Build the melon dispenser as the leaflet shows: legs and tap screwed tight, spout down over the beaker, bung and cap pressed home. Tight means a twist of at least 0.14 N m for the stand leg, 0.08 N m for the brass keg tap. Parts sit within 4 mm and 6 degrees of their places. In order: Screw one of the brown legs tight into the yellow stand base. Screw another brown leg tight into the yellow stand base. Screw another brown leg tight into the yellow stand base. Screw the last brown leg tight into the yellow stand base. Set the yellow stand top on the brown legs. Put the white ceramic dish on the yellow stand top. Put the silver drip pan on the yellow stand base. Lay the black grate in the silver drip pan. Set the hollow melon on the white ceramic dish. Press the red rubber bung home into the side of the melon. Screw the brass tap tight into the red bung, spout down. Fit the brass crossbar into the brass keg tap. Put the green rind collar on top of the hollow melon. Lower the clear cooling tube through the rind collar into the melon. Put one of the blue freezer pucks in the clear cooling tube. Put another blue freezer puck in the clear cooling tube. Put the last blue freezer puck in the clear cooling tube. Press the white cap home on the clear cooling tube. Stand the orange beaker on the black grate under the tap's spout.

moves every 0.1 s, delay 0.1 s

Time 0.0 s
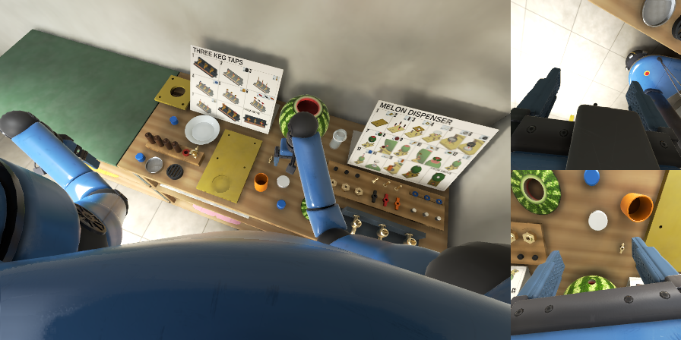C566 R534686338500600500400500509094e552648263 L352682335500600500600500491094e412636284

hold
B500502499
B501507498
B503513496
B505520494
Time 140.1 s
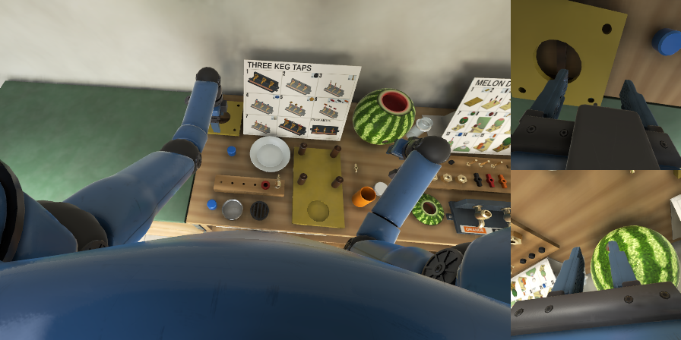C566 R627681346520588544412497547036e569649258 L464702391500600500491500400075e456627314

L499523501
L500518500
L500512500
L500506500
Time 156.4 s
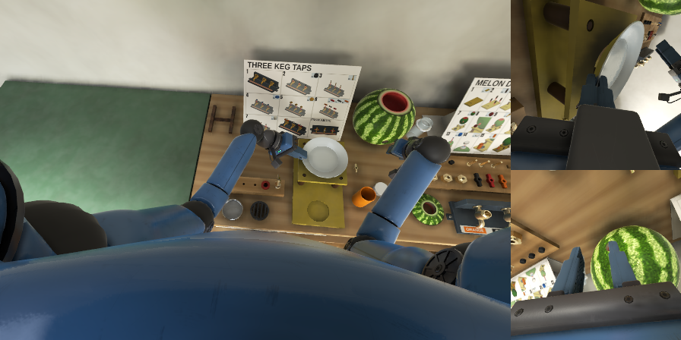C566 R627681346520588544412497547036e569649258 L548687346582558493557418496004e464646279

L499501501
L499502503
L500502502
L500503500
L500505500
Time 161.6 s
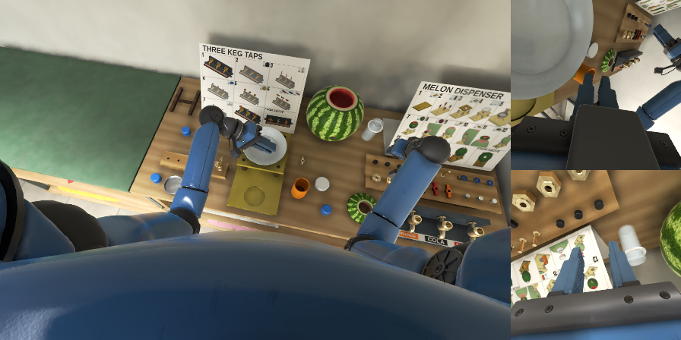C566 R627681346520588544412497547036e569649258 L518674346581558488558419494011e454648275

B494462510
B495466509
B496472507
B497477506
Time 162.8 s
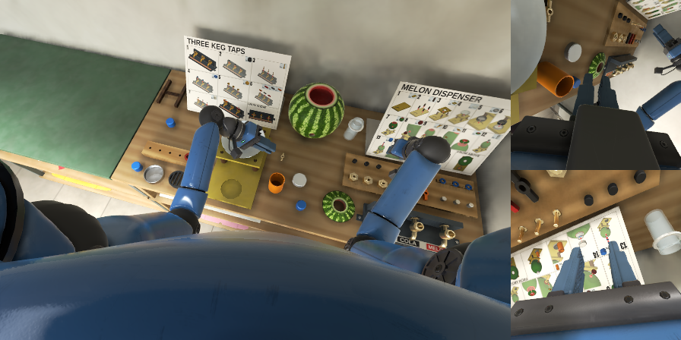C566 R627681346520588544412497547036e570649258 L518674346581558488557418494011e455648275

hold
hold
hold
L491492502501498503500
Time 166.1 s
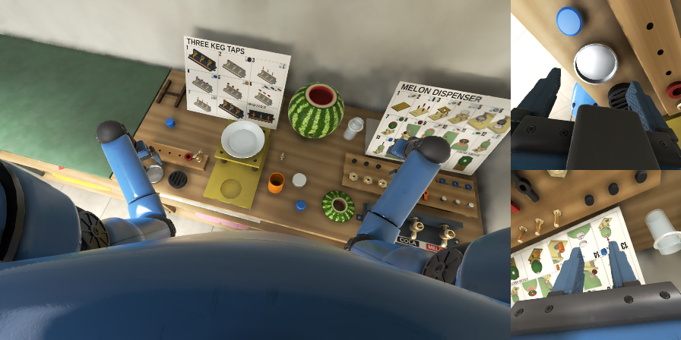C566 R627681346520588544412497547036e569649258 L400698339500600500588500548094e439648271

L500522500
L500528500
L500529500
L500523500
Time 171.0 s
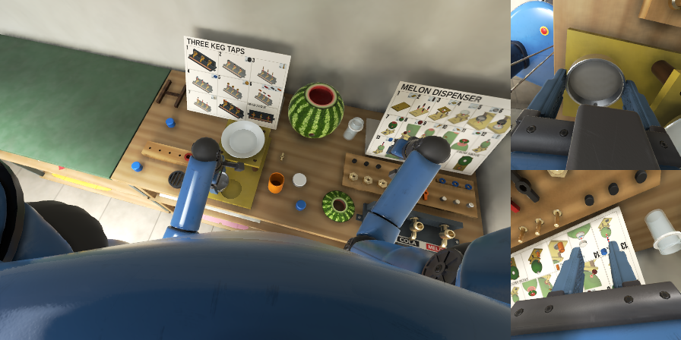C566 R627681346520588544412497547036e569649258 L469699326500600500526500597079e449651249

L519511494
L520512494
L516511496
L511510497
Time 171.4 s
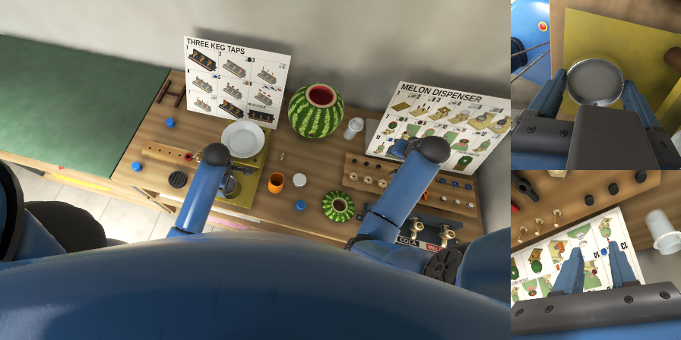C566 R627681346520588544412497547036e569649258 L477704324499600500526500597079e449651249

L505509498
L501509499
L500506500
hold
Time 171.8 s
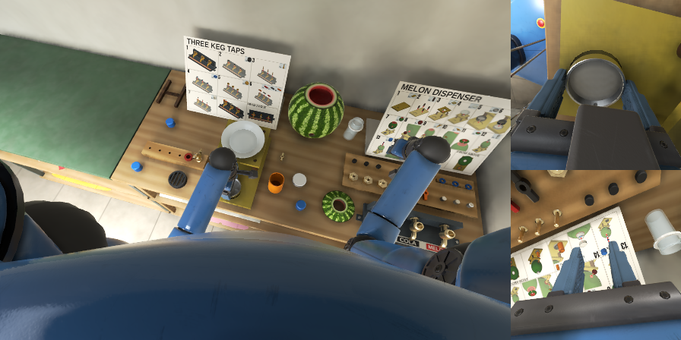C566 R627681346520588544412497547036e569649258 L479708323500600500526500597079e449651249

hold
hold
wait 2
L499501500500500499500
L499504500
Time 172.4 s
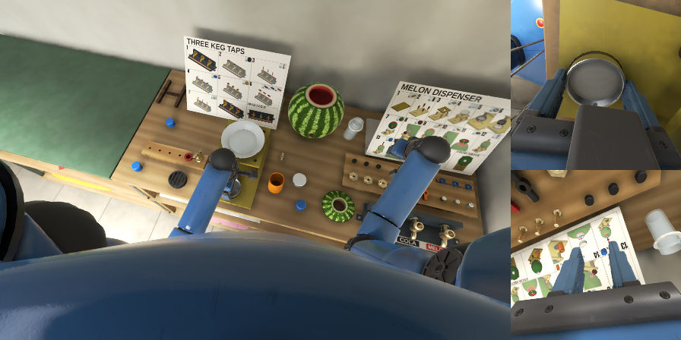C566 R627681346520588544412497547036e569649258 L479709323500600500526500597079e449651249

L500506500
L501505500
hold
hold
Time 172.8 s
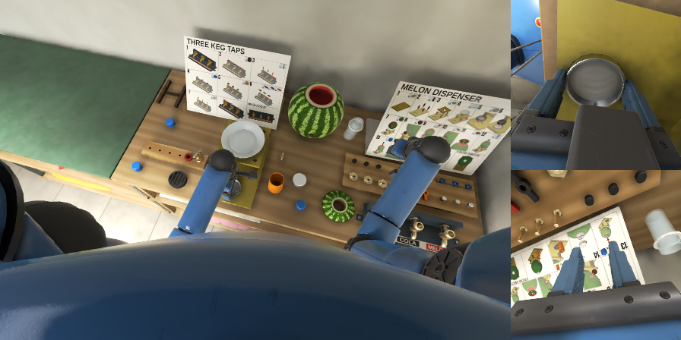C566 R627681346520588544412497547036e569649258 L479711323500600500526500597079e449651249

hold
L499500499500500500515
hold
L500500500
hold
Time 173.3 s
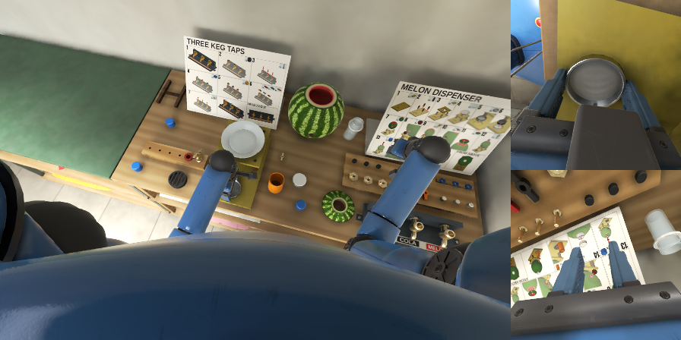C566 R627681346520588544412497547036e569649258 L479711323500600500526500597079e449651249

hold
hold
hold
hold
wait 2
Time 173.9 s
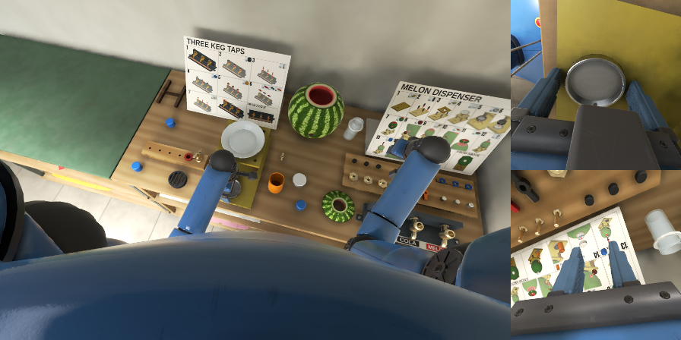C566 R627681346520588544412497547036e569649258 L479711323500600500526500597094e449651249

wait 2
L500490500
L500481500500501500500
L498477499500504500500
L494477499500507500500
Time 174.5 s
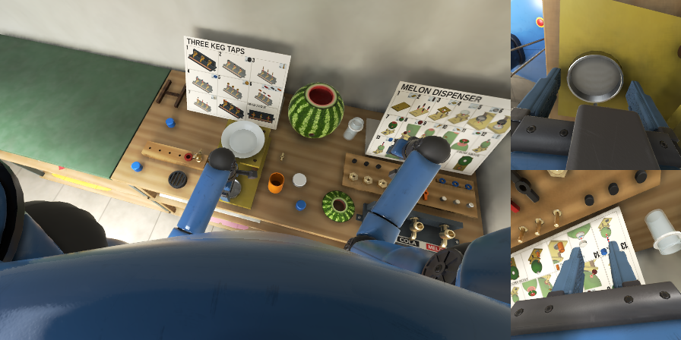C566 R627681346520588544412497547036e569649258 L479707323501600501526499596094e449651249

L486481499500512501500
L477485499500516501492
L469488499500518501500
L465491499500518501500
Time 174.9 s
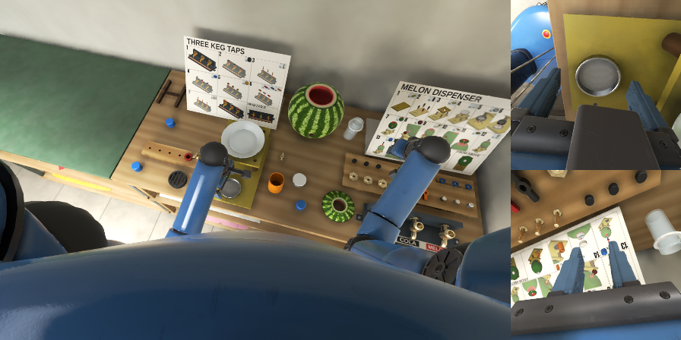C566 R627681346520588544412497547036e569649258 L473698323500600501543499590094e448651247

L461495501500518501500
L457498503501518502500
L456498506501519502500
L458496509501519502500
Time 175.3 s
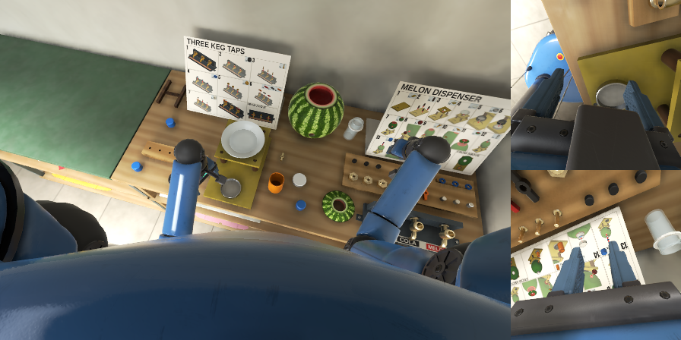C566 R627681346520588544412497547036e569649258 L453695324499600502569499572086e450651245

L462494512501518502500
L466493514501518502500
L468496514500518502500
L470501513499518501500
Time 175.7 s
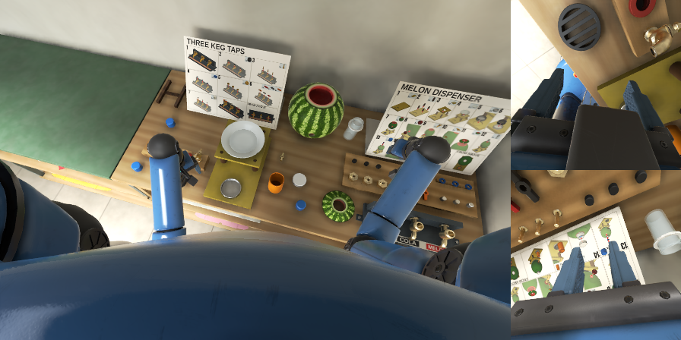C566 R627681346520588544412497547036e569649258 L437693329499600504587499549086e450651251

L474505511498518500500
L479508508497517499500
L486509505498513500500
L493509503500509500500
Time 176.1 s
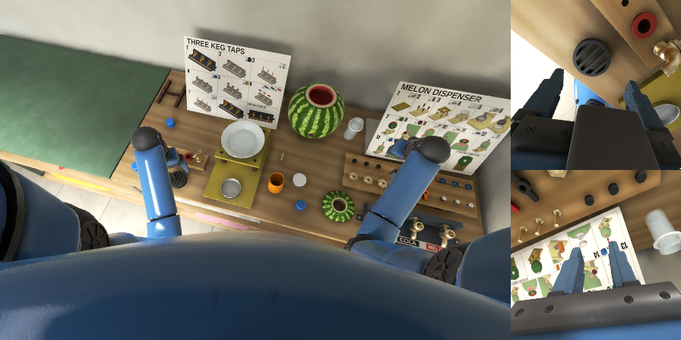C566 R627681346520588544412497547036e569649258 L426696333500600501597500525086e448651258

L497506501500505500500
hold
hold
L501510500500499500500
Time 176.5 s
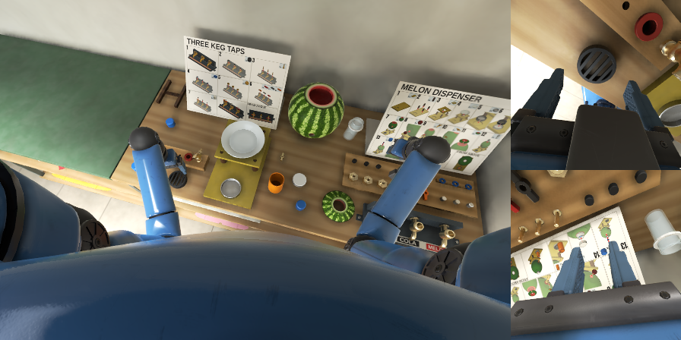C566 R627681346520588544412497547036e569649258 L425698334500600500598500519086e448651258

L502521499500498500500
L501526499
L500526500
L500521500
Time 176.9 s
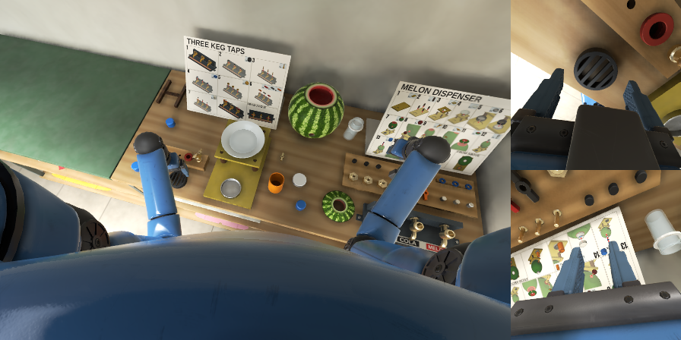C566 R627681346520588544412497547036e569649258 L425707334500600500598500521086e448651257

L500515500
L500508500
hold
hold
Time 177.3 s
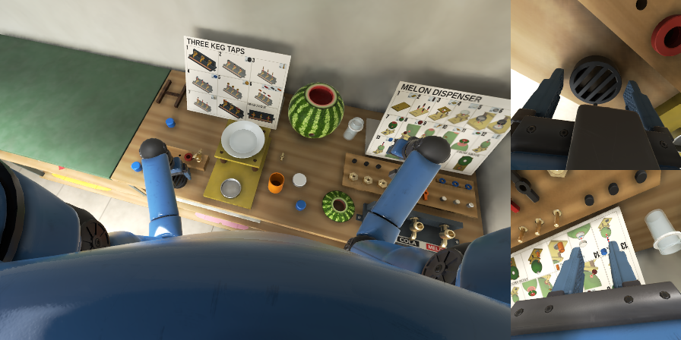C566 R627681346520588544412497547036e569649258 L425713334500600500598500521086e448651257

L500499499500499500479
hold
hold
hold
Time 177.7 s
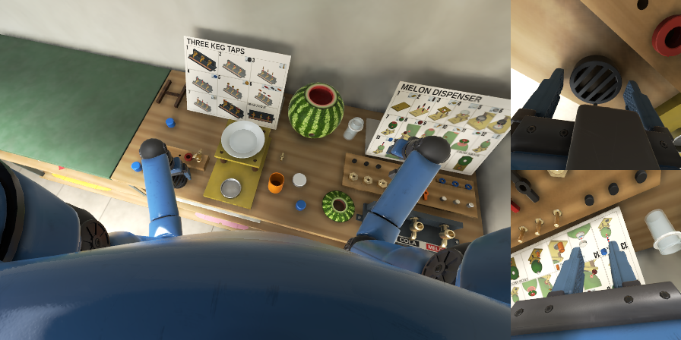C566 R627681346520588544412497547036e569649258 L425713334500600500598500521078e448651257

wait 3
L500500500500500500495
hold
hold
L500491500
L501483500
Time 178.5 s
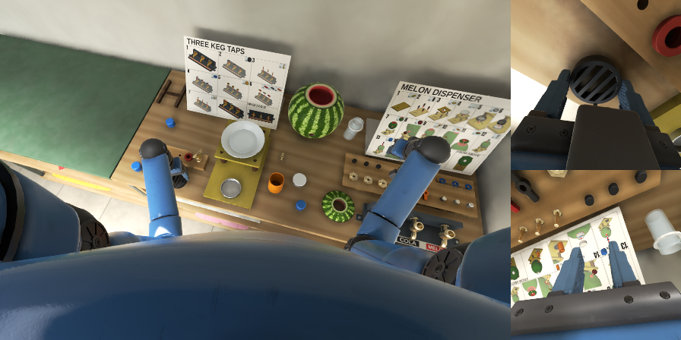C566 R627681346520588544412497547036e569649258 L425711334500600500598500521069e448651257

L504480500500499500500
L510480498500497500500
L522480494500496500500
L533481491499496500500
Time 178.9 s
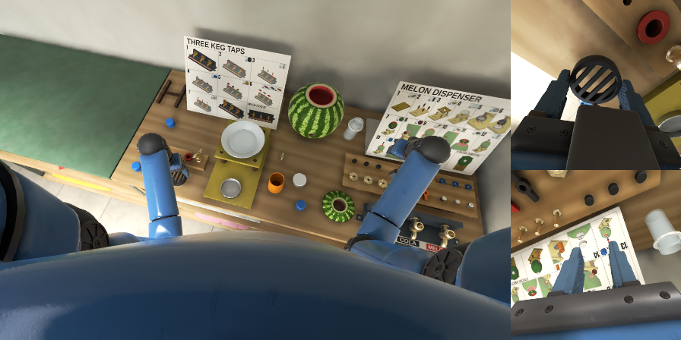C566 R627681346520588544412497547036e569649258 L431702333500600501597500525069e449651255

L541483490500495500500
L546486491501495499500
L548488494
L548489498500501500500
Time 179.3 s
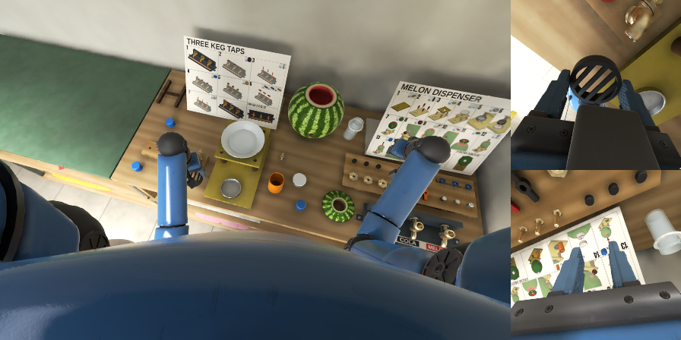C566 R627681346520588544412497547036e569649258 L447696329499600501595500531069e450651250

L549491503500503500500
L547493505499505500500
L541498506499504499500
L533504506
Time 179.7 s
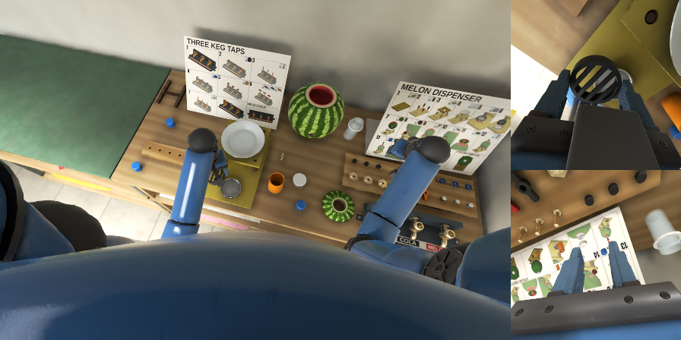C566 R627681346520588544412497547036e569649258 L468693330498600501597501526069e450651253

L521508505
L511510503
L504507501500499499500
L501502500
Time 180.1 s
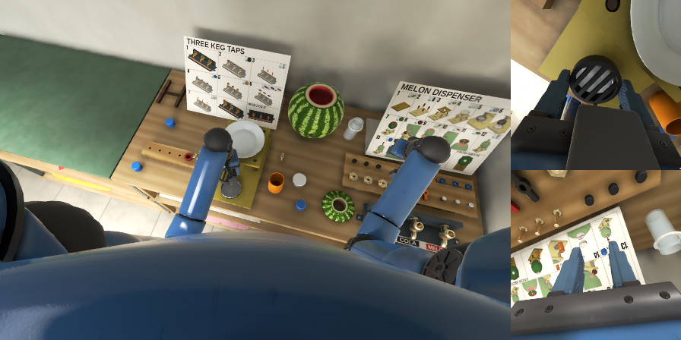C566 R627681346520588544412497547036e569649258 L477696332500600500597500526069e452651257

hold
hold
L502504491
L505509482
L505510480
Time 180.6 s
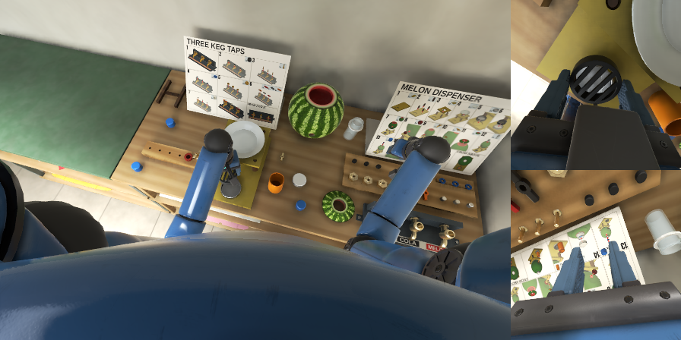C566 R627682346520588544412497547036e569649258 L477697330500600500596500526069e451651256

L504510483
L503511490
L501512496
L500508499
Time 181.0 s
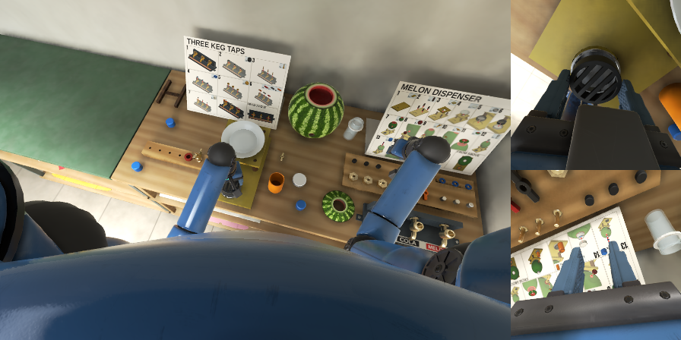C566 R627681346520588544412497547036e569649258 L479703324500600500597500526069e449651250

hold
hold
hold
hold
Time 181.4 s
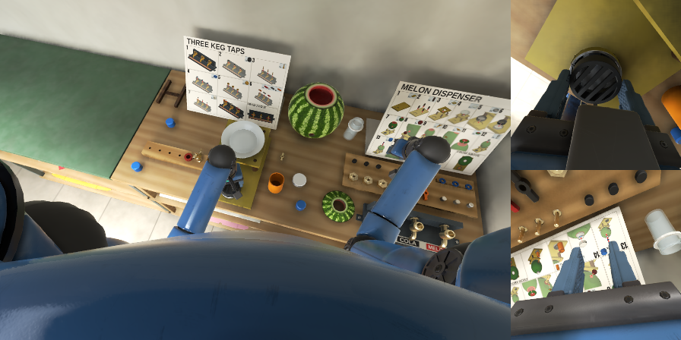C566 R627681346520588544412497547036e569649258 L479704323500600500597500526069e449651249

L500500501501500500500
L500502501
L500505500
L500507499
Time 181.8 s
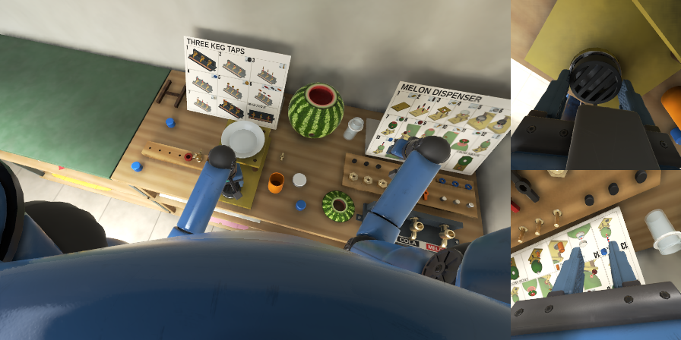C566 R627681346520588544412497547036e569649258 L479705323500600501597500526069e449651249

L500508500
L500508500
hold
hold
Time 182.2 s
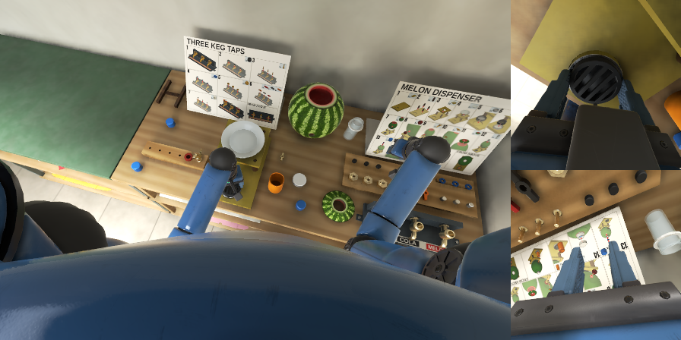C566 R627681346520588544412497547036e569649258 L479708323500600501597500526069e449651249

hold
L500500500500500500514
L500500500500500500511
hold
hold
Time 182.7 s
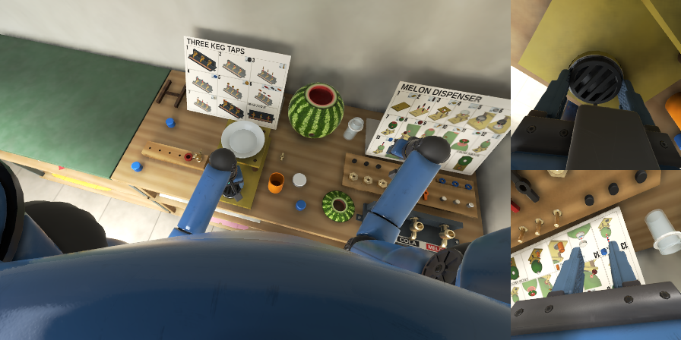C566 R627681346520588544412497547036e569649258 L479708323500600501597500526079e449651249

hold
hold
hold
hold
R497497503500498500500 L500492500
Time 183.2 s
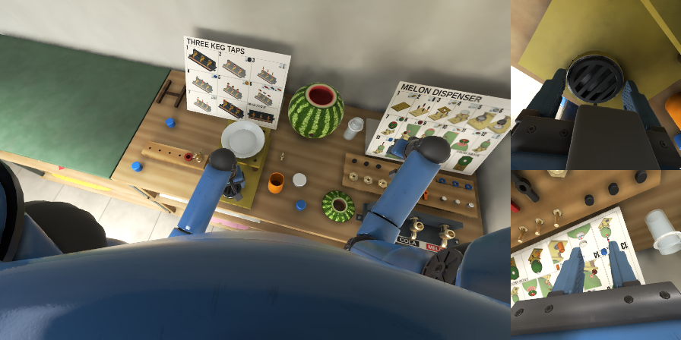C566 R627681346520588544412497547036e569649258 L479708323500600501597500526080e449651249

R494493506499495501500 L499483500
R492490509498493501500 L499476499
R491489510498492501500 L499471497501501499500
R492491508499493501500 L497469493505503498500
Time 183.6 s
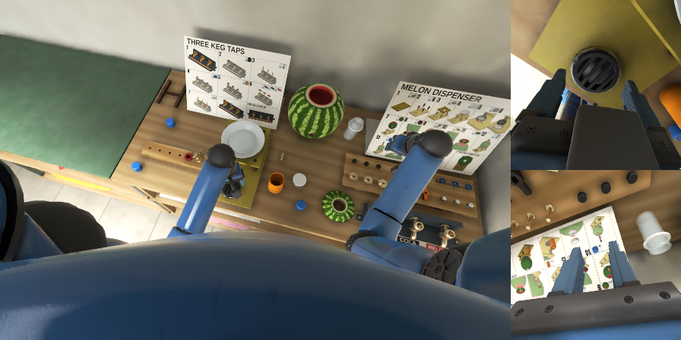C566 R624678349516589543408497540036e570648260 L479700323500600501597499526080e449651249

R494494505500495501500 L494470487507504497500
R496496503 L491469482508506497500
L491469480508507498500
L493475483507505499500
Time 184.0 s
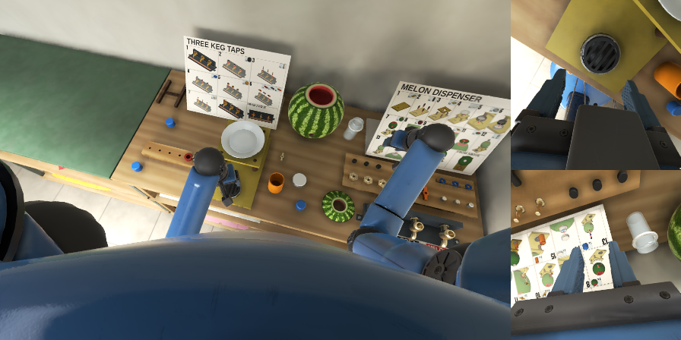C566 R622676352512589544406496534036e571647263 L476684316505599514598492517080e444650237

L495483488505502499500
R501500500 L497492495
L499498499
hold
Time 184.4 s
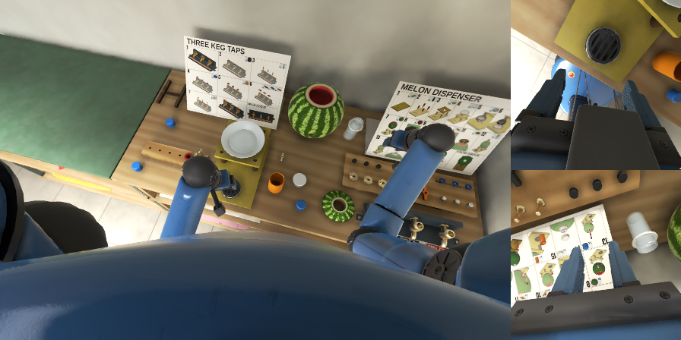C566 R622676351512589544406496534036e571647263 L474680313507598518598491515080e442648233

hold
hold
R499504500e500505500 L500505500e500505500
R500513500e500513500 L500513500e500513500
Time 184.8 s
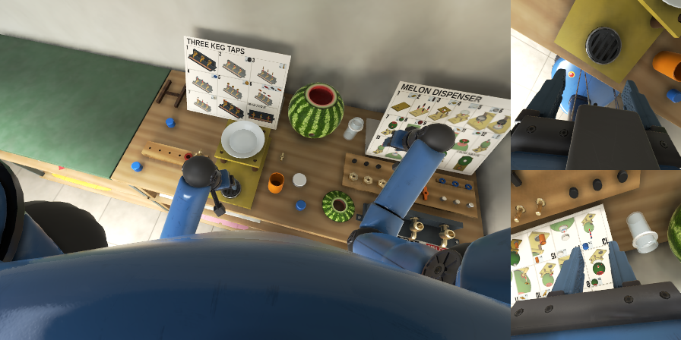C566 R622676351512589544406496534036e572647263 L474680313507598518598491515080e442648233

R500521500e500519500 L500520500e500519499
R500524500e499521499 L500524500e500520498
R500524500e499521499 L500524500e500520498
R500521500e500520500 L500521500e500520499
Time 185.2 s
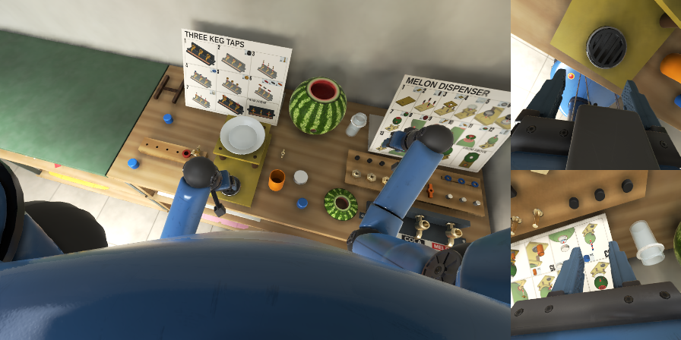C566 R622678351512589544406496534036e571646262 L474681313507598518598491515080e442647232

R500517500e500519501 L500517500e500520500
R500510500e501517502 L500511500e501519502
hold
hold
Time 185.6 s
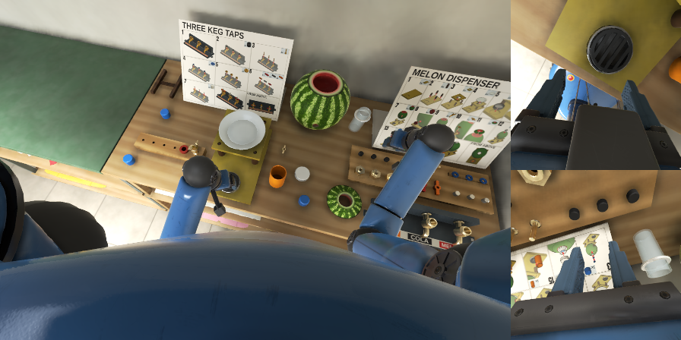C566 R622676351512589544406496534036e571647263 L474679313507598518598491515080e442649233

hold
hold
hold
R496496505498493498500
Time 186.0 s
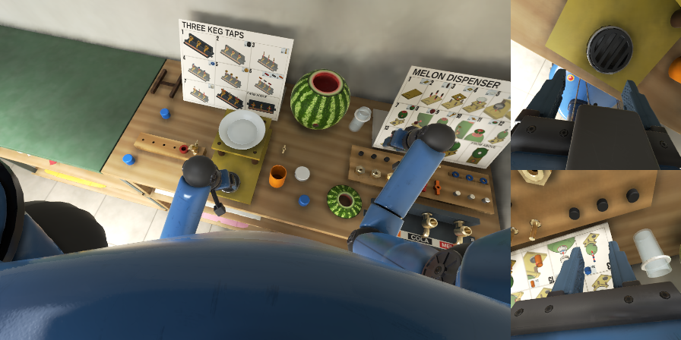C566 R622676351512589544406496534036e572647263 L474680313507598518598491515080e442649233

R491490511496484495500
R486483517495475492500
R481478522494468490500
R476476525494464488500
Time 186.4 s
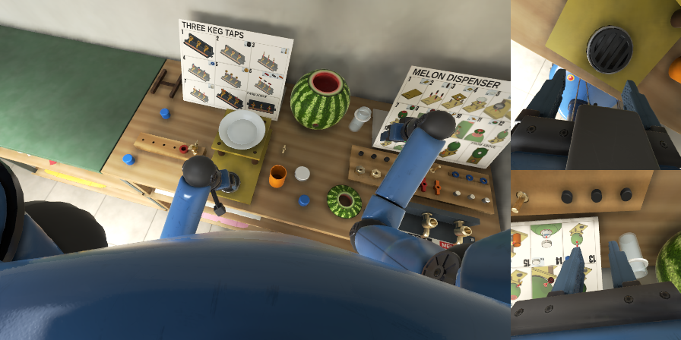C566 R616669359507591541400508498036e574645271 L474680313507598518598491515080e442649233

R474474527494461487500
R472474528495460487500
R470474529496460487500
R468476529497460488500
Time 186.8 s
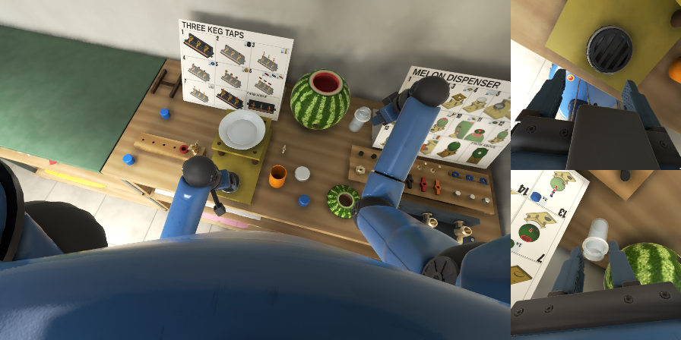C566 R603658371503593536423525441036e574639284 L474680313507598518598491515080e442649233

R467476530498460488500
R466477530497460488500
R465478531496460488500
R465480532496460489500 L500500500500500499500
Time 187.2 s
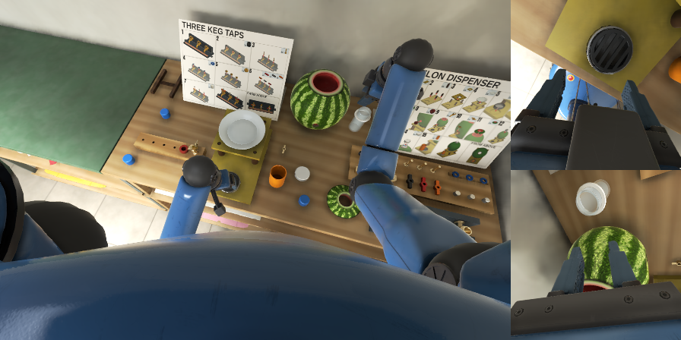C566 R588648385499595531478530407036e571630298 L474680313507598518598491515080e442649233

R465482531495459490500
R466486527493459491500
R468490522492460491500
R471495516491460492500
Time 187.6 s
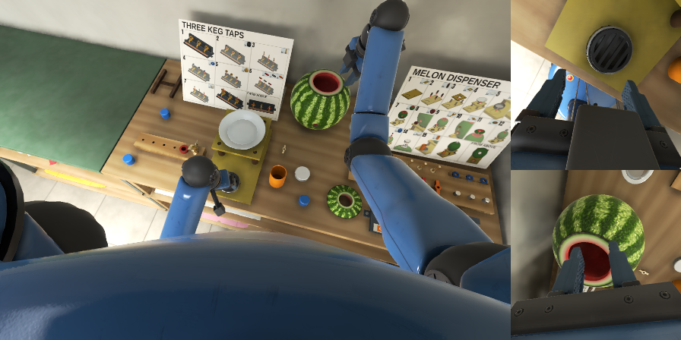C566 R573642397497598519541519411036e566616313 L474680313507598518598490515080e442648232

R475500510490460493500
R481505504491462494500
R485508501492467496500
R491510499494475498500
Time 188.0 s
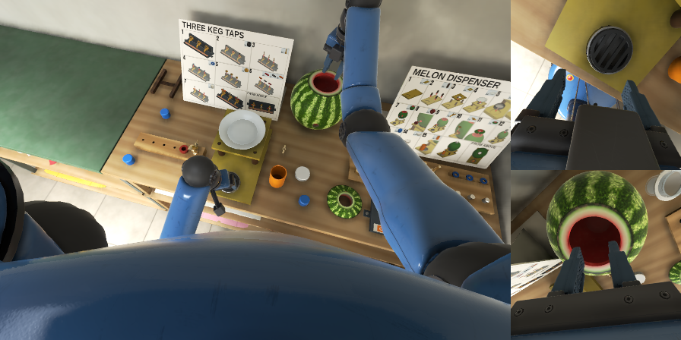C566 R564643400499600503584502446036e561605321 L474680313507598518598490515080e442648232

R496510499496483499500
R498506499499492500500
R500501500500498500500
hold
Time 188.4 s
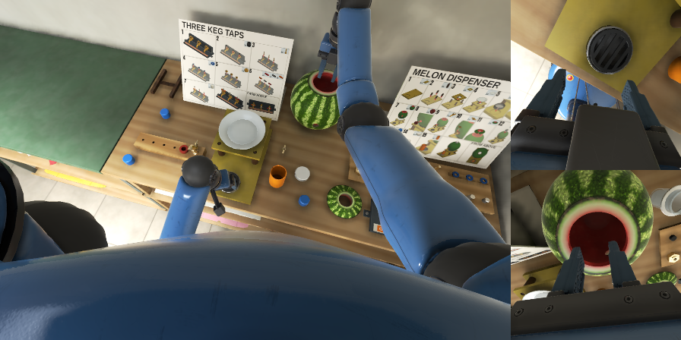C566 R562646399500600499592500461036e560604322 L474680313507598518598490515080e442648232

hold
R501511500
R503522501501501500500
R503528501
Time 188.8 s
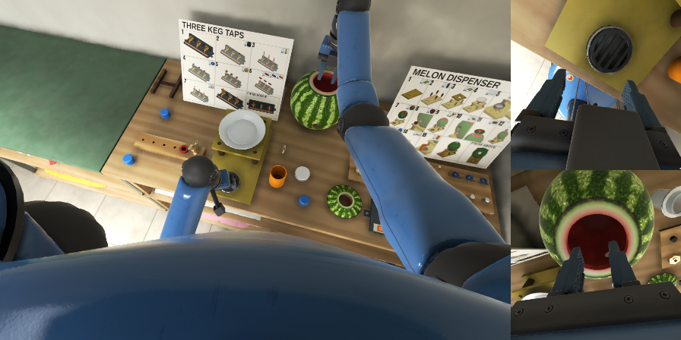C566 R563651400500600500592500460036e560605321 L474680313507598518598490515080e442648232

R501530501501500500500
R500531500
R500528500500500500525
R500520500
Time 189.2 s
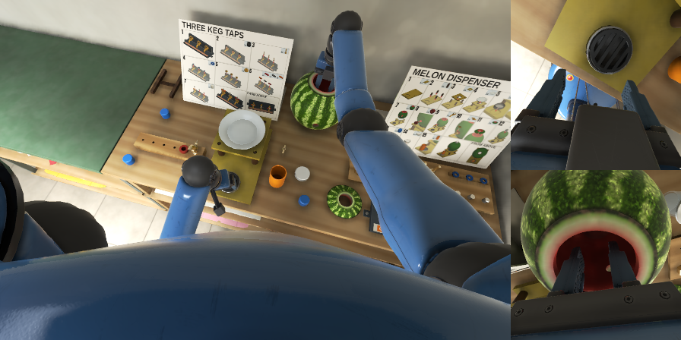C566 R563665400500600500592500460036e560606320 L474680313507598518598490515080e442648232

R500513500
R500508500
hold
hold
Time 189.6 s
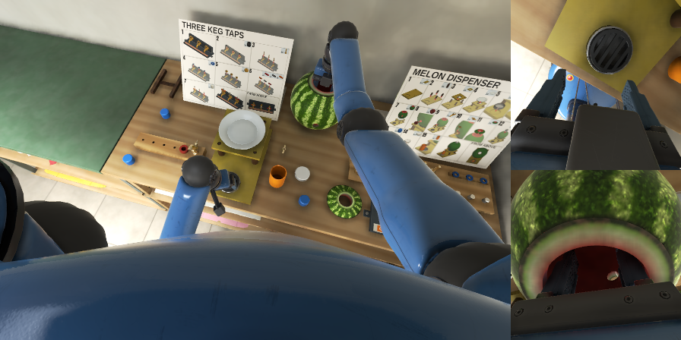C566 R563669400500600500592500460055e560606320 L474680313507598518598490515080e442649232

hold
hold
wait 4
R500492500
R500485500
